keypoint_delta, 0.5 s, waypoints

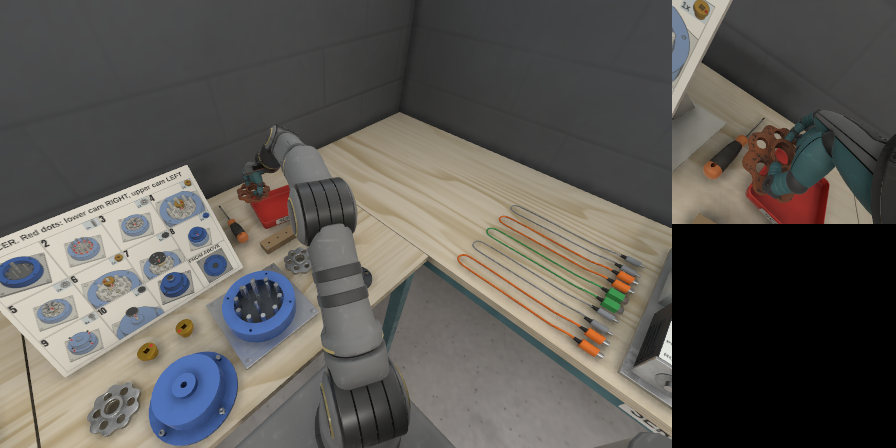R -235 524 647, -20 97 -16, -62 0 78, 21, tips 14 16 91, 14 61 92, 5 38 53. Base. Camera 670, 0 71 70, 100 0 0

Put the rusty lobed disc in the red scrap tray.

R531557541467501537512501525t501513496i502487495m500500500 B500500500
